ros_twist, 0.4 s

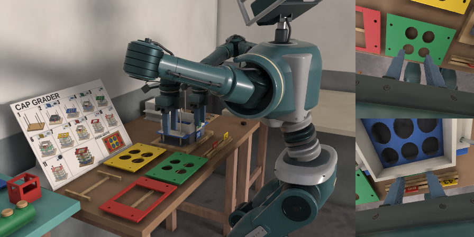R 349 -87 100, -1 0 -100, 0 -100 0, 39. L 327 184 162, 0 0 -100, -1 -100 0, 37. Base. Camera -259 1159 584, 47 -82 -32, -87 -49 0

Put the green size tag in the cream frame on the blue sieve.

right_twist: {linear: {x: 0.000, y: 0.000, z: 0.000}, angular: {x: 0.00, y: 0.00, z: 0.00}}
right_gripper: {position: 0.054}
left_twist: {linear: {x: 0.000, y: 0.000, z: 0.000}, angular: {x: 0.00, y: 0.00, z: 0.00}}
left_gripper: {position: 0.037}
cmd_vel: {linear: {x: 0.000, y: 0.000}, angular: {z: 0.000}}
